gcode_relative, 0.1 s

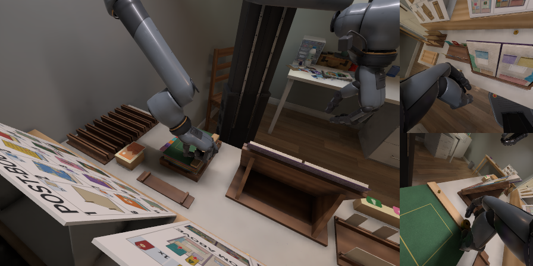R 273 -266 69, 0 0 -100, 23 97 0, 18, tips 17 23 107, 26 70 108, 6 44 70, -13 41 63. L 307 86 271, -44 -8 -90, -83 -34 44, 10, tips 17 -33 124, 25 -60 124, 6 -61 125, -14 -61 121. Base. Camera 677 -337 513, -76 12 -64, 9 99 8

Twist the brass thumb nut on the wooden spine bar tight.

T1 G91 G1 X0.0 Y0.0 Z0.0 A0.0 B0.0 C0.0 S17.4
T1 M100 (middle) 0.0 -1.2 0.7
T2 G91 G1 X0.0 Y0.0 Z0.0 A0.0 B0.0 C0.0 S10.6
